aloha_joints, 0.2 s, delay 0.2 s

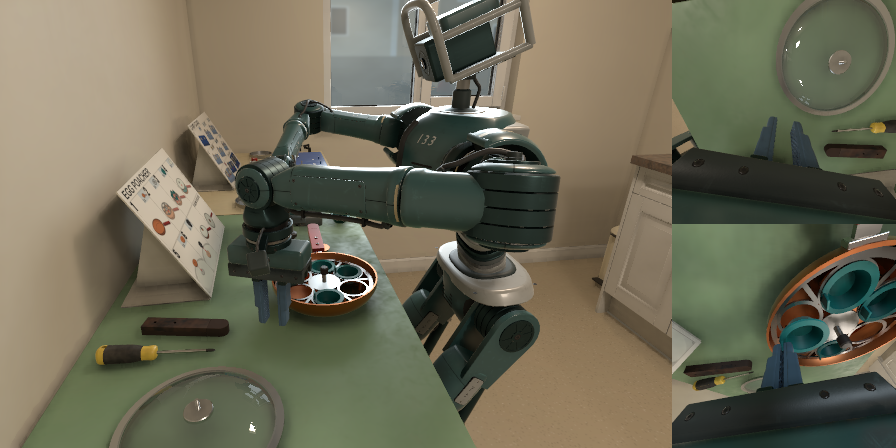R joints 99 29 -109 106 -76 46 -21, 424 12 83, 0 49 -87, -100 0 0, 2. L joints 119 63 -117 104 -78 86 -73, 441 329 147, 0 0 -100, 93 -36 0, 21. Torso joints 380. Base. Camera 420 859 514, -13 -91 -38, -99 14 0
[2.072, 1.097, -2.044, 1.817, -1.362, 1.498, -1.276, 0.19, 1.733, 0.507, -1.895, 1.842, -1.319, 0.810, -0.362, 0.02, 0.380, 0.000, 0.000, 0.000]

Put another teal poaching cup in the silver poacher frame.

[2.072, 1.097, -2.044, 1.817, -1.362, 1.498, -1.276, 0.19, 1.689, 0.497, -1.925, 1.837, -1.378, 0.761, -0.351, 0.00, 0.380, 0.000, 0.000, 0.000]
